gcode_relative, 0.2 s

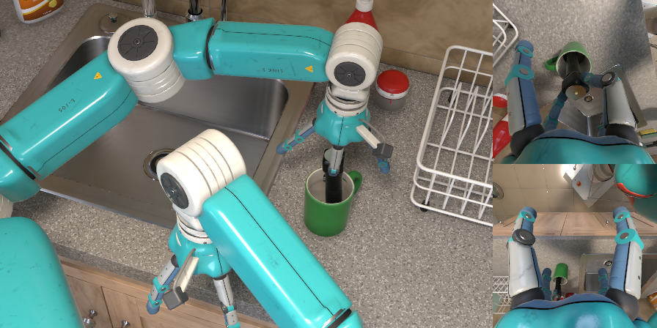R 291 6 422, 0 0 -100, 0 100 0, 126, tips 0 -73 123, 72 0 123, 0 72 123, -72 0 123. L 572 173 336, -2 2 -100, -60 -80 -1, 29, tips 0 20 123, 76 0 122, 0 -22 123, -84 0 118. Camera 127 -442 1215, 28 58 -77, 90 -43 0

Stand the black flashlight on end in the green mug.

T2 G91 G1 X-0.3 Y-0.1 Z-15.3 A0.0 B0.0 C0.0 S13.8
